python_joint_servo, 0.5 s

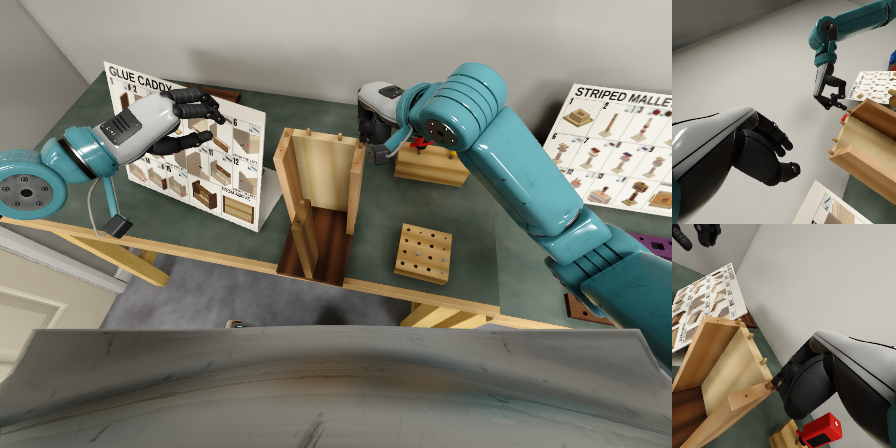R joints 38 23 -43 119 22 -79 34, 475 -50 1094, 18 16 -97, 89 39 23, 0, tips 21 44 80, 18 46 124, 6 44 74. L joints 65 81 -90 128 -87 -14 143, 437 193 1152, 64 -42 -65, -33 62 -72, 21, tips 15 -29 124, 21 -65 126, 4 -65 126. Torso joints 441. Base. Head 0 62. Camera 95 0 1478, 47 0 -88, 0 -100 0
right.servo_j([0.662, 0.396, -0.748, 2.080, 0.387, -1.387, 0.585])
right.gripper.move(0.000)
right.move_thumb(0.021, 0.044, 0.080)
right.move_index(0.018, 0.046, 0.124)
right.move_middle(0.006, 0.044, 0.074)
left.servo_j([1.128, 1.413, -1.565, 2.237, -1.523, -0.250, 2.488])
left.gripper.move(0.021)
left.move_thumb(0.015, -0.029, 0.124)
left.move_index(0.021, -0.065, 0.126)
left.move_middle(0.004, -0.065, 0.126)
torso.move(0.441)
base.move(0.000, 0.000, 0.000)
head.move(0.000, 1.084)

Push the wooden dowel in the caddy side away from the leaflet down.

right.servo_j([0.648, 0.401, -0.751, 2.071, 0.380, -1.364, 0.581])
right.move_thumb(0.021, 0.045, 0.080)
right.move_index(0.017, 0.048, 0.125)
left.servo_j([1.128, 1.412, -1.565, 2.236, -1.523, -0.249, 2.488])
